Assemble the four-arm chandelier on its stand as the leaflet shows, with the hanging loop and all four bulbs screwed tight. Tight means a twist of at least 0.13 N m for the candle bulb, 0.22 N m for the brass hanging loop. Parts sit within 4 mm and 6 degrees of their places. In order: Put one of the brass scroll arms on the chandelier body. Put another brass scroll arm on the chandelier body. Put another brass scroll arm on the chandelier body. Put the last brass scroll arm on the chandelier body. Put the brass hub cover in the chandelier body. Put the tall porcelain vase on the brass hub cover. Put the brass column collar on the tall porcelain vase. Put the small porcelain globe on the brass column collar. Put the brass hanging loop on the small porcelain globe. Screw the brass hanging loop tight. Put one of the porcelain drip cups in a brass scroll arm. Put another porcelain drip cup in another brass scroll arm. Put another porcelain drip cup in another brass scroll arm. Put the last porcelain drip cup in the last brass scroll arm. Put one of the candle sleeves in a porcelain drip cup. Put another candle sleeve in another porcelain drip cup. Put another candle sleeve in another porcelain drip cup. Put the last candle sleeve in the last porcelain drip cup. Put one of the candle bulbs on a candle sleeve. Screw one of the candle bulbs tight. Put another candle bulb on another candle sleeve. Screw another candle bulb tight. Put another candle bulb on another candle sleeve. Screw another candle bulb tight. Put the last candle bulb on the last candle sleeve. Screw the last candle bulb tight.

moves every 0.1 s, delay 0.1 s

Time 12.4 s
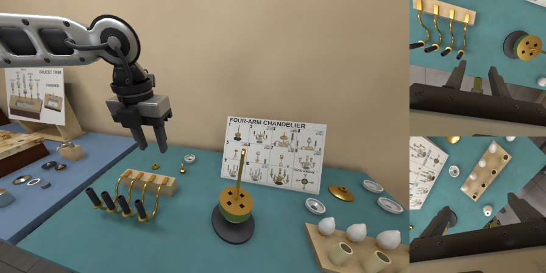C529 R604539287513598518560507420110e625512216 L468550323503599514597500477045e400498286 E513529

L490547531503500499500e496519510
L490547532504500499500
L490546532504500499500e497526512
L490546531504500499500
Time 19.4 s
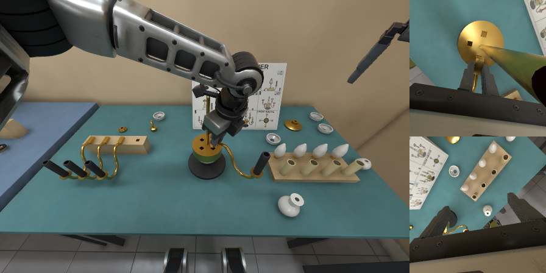C546 R587532312508598520577507437110e624506248 L508579321485598515572500570015e450500300 E500546

L501504500
L501504500
L500505500
L500506500
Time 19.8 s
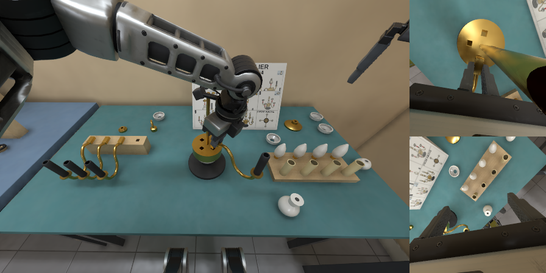C546 R587532312508598520577507437110e624506248 L508581321486598515571500570015e450501301 E500546

L500505500
L500505500
L500505500
L500505499
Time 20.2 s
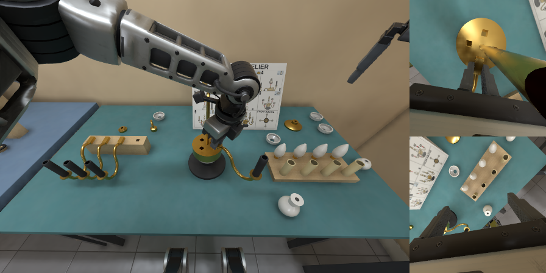C546 R587532312508598520577507437110e624506248 L508583321486598515571500570015e450503301 E500546

L500505499
L500505500
L500505500
L500505499
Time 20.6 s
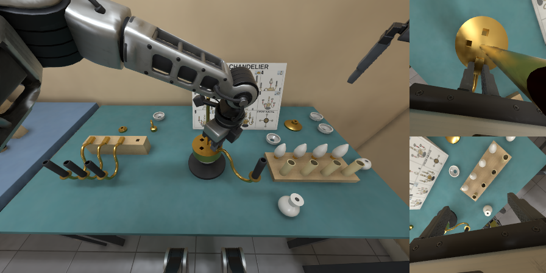C546 R587532312508598520577507437110e624506248 L508585321486598515571500570015e451504302 E500546

L500505499
L500505500
L500505500
L500505499
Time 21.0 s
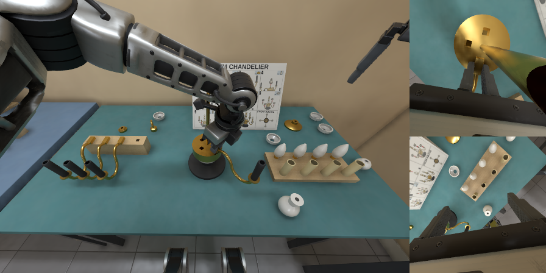C546 R587532312508598520577507437110e624506248 L508588321486598515571500570015e451505302 E500546

hold
L500500500
hold
hold
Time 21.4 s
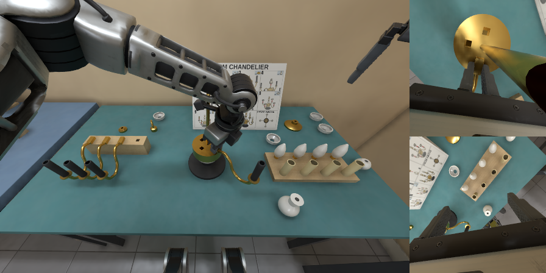C546 R587532312508598520577507437110e624506248 L508588321485598515571500570015e451505302 E500546

hold
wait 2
L500500499500500500515
hold
L500500500
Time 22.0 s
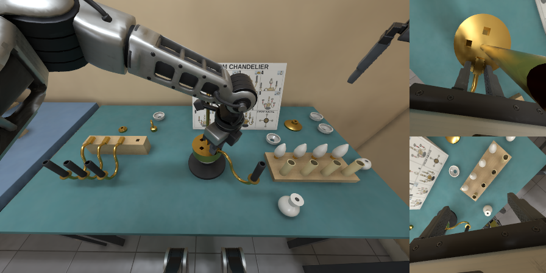C546 R587532312508598520577507437110e624506248 L508588321485598515571500570030e451505302 E500546

hold
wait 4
L502489498
L504477496
L508470492
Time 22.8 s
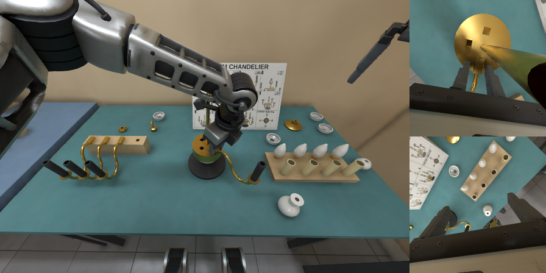C546 R587532312508598520577507437110e624506248 L509586321485598514571500570030e451504302 E500546

L510467488500500500515
L503468485500502500500
L490472484500505499500
L469483488499508499500
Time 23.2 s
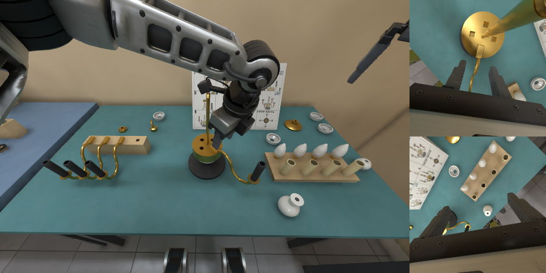C546 R587532312508598520577507437110e624506248 L511572316486598515572500569045e451497299 E500546

L450494493499511500500
L442500495500512500500e441495490
L442501495500512500500e440497484
L442501495500512500500
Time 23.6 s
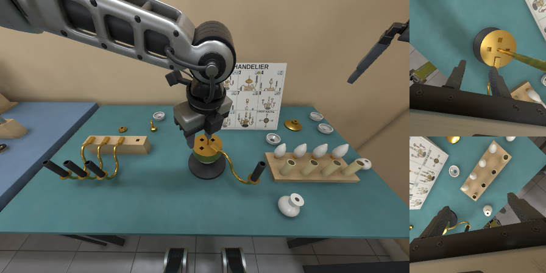C546 R587532312508598520577507437110e624506248 L493568312490598517582499557045e430493295 E500546

L442501497500512500500
L442503500500512501500
L442506504500513501500e445518467
L443508511501513501500e451521464
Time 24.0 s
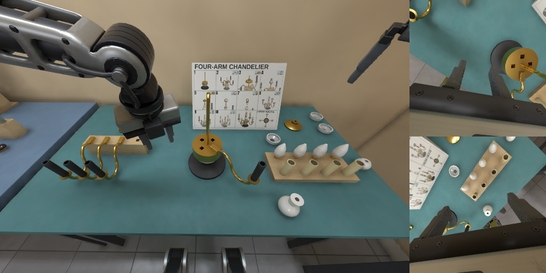C546 R587532312508598520577507437110e624506248 L467568311493598519591498541045e402497285 E500546

L445510516501512501500e458525465
L448513522501512501500e467526469
L450516527501512501500e476523475
L453518532501511501500
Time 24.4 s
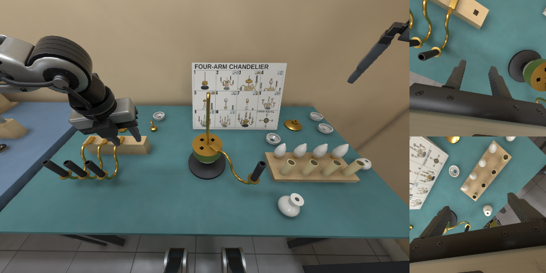C546 R587532312508598520577507437110e624506248 L443573317497598521597498522045e383508269 E500546

L457519536501511501500
L463519537502510501500
L468517535502508501500
L477513527501506501500
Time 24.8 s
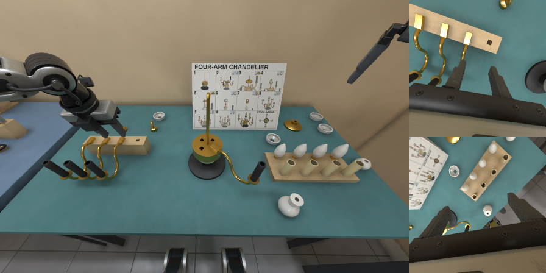C546 R587532312508598520577507437110e624506248 L424581332500597523600498506045e378516265 E500546

L486509519501504501500
L494504510501502501500
hold
hold
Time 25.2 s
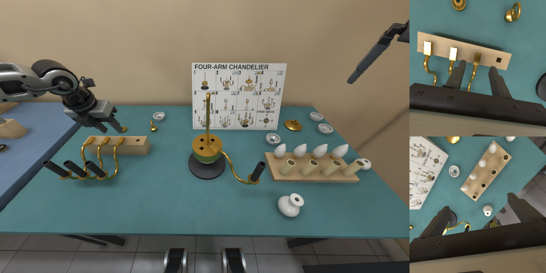C546 R587532312508598520577507437110e624506248 L417585340501597524600499499045e379517267 E500546

hold
L500509501500500500488
L500518501
L500525501
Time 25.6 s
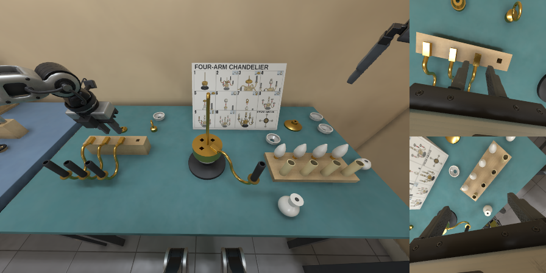C546 R587532312508598520577507437110e624506248 L417588341501597524600500499033e379518267 E500546

L500528501501500500500
L500524501
L500517501
L500508501
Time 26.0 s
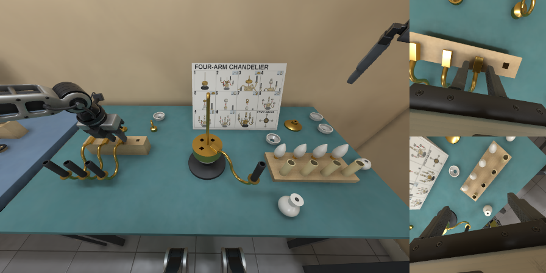C546 R587532312508598520577507437110e624506248 L417599341501597525600500499033e380521270 E500546

L500503500
hold
L500500500500500500467
hold
hold
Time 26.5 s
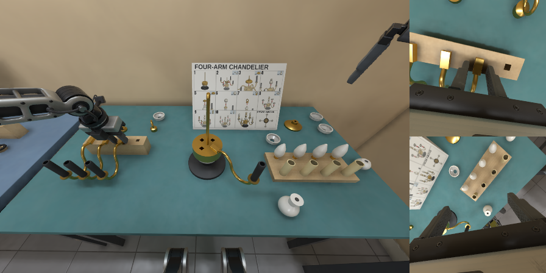C546 R587532312508598520577507437110e624506248 L417600341501597525600500499033e380522270 E500546

hold
hold
hold
L500490500
L500479499
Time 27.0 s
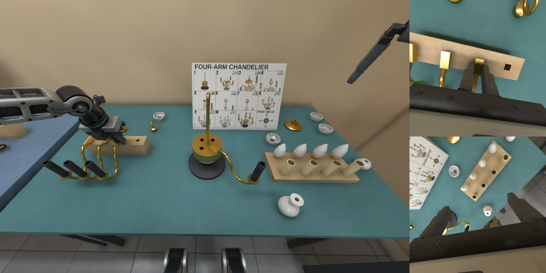C546 R587532312508598520577507437110e624506248 L417600341501597525600500499015e380522270 E500546

L501470499
L502467502500497500500
L508464515499489500500
L516464527499481500500
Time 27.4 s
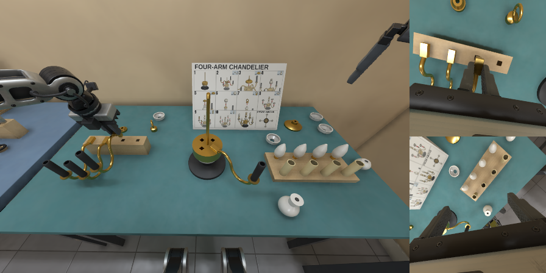C546 R587532312508598520577507437110e624506248 L418587342500597525600499503015e380519268 E500546

L522468535499474500500
L526474538499469499500
L529479533500468499500
L532482525500468499500
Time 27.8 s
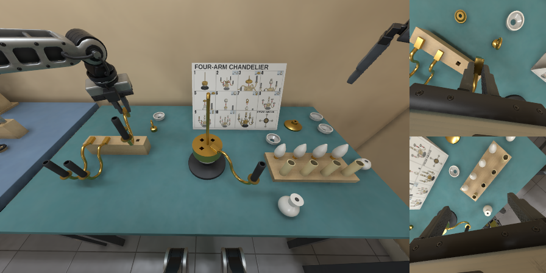C546 R587532312508598520577507437110e624506248 L428573358491597521590499544015e392512283 E500546

L535484517500467499500
L539486510500467499500
L542490503500468499500e543491519
L545492497499468499500
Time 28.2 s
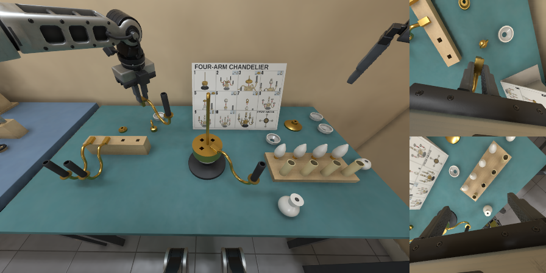C546 R587532312508598520577507437110e624506248 L444567364483597514558498582015e411508295 E500546

L549494491499468499500
L552497486499468499500
L553499483500469500500
L553499481500470499500
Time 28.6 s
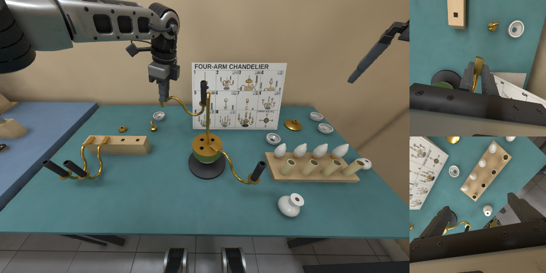C546 R587532312508598520577507437110e624506248 L466565360479598504512499599015e430506301 E500546

L554500480500471499500
L554502480499471499500
L553505479499472499500
L551507479500473500500
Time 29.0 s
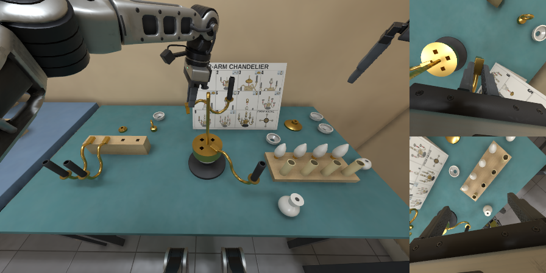C546 R587532312508598520577507437110e624506248 L490565351480598493468500595015e448507303 E500546

L543510479500476500500
L534513480500480499500
L522517480500484499500e508502500
L513521480500488499500
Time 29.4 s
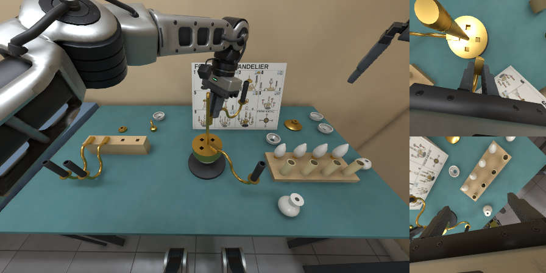C546 R587532312508598520577507437110e624506248 L508571341483598487438500578015e461511302 E500546

L504519484500493499500
L497515489500497500500
L496508495
hold
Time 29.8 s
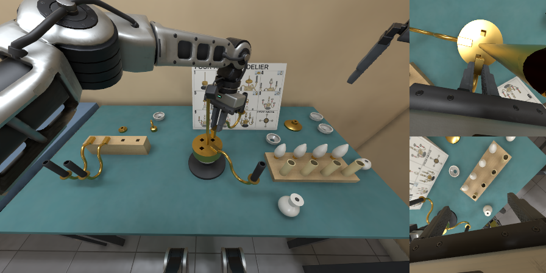C546 R587532312508598520577507437110e624506248 L509579335484598485430500572015e459512303 E500546

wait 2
L500501500
L500503500501499500500
L500505501
L500505501
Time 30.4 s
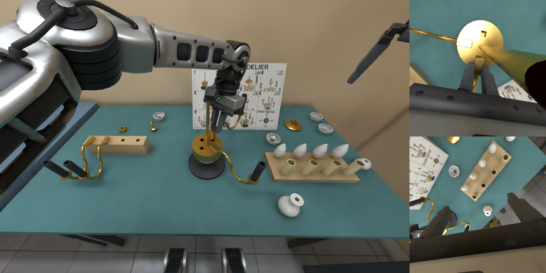C546 R587532312508598520577507437110e624506248 L509579335484598485430499571015e458512303 E500546

L500505500500500499500
L500505500
L500505500
L500505500
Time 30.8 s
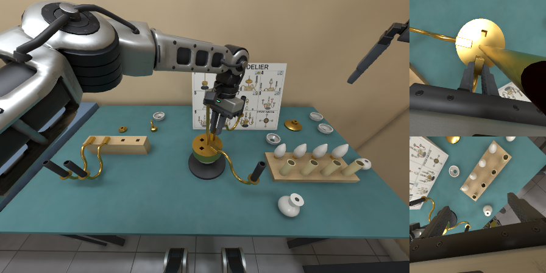C546 R587532312508598520577507437110e624506248 L509582335485598485430500571015e458513304 E500546

L500505500
L500505501
L500505501
L500505500
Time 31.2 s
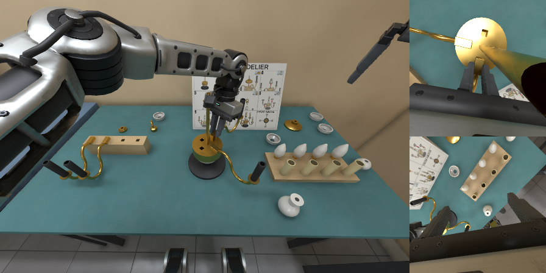C546 R587532312508598520577507437110e624506248 L509584335485598485430500571015e458515304 E500546

L500505500
L500505500
L500505501
L500505501
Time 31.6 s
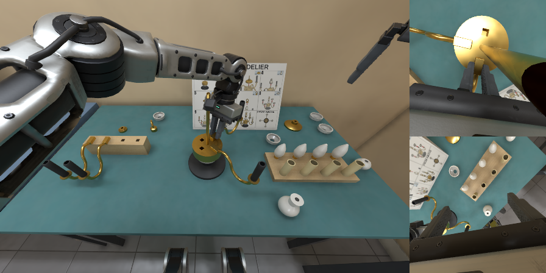C546 R587532312508598520577507437110e624506248 L509587335485598485430500571015e458516304 E500546

L500505500
L500504500
L500504501
hold
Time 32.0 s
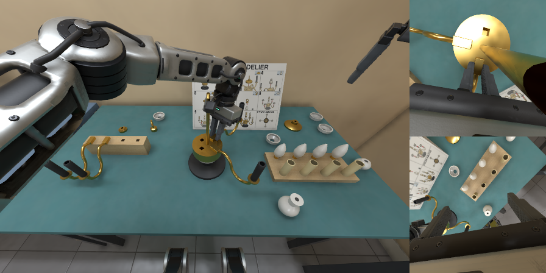C546 R587532312508598520577507437110e624506248 L509588335485598485430500571015e459517304 E500546

L500500500
hold
hold
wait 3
L500500501500500500515
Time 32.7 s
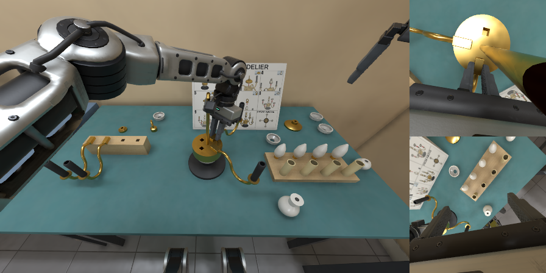C546 R587532312508598520577507437110e624506248 L509588335485598485430500571015e458517304 E500546

hold
hold
hold
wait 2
L502489501
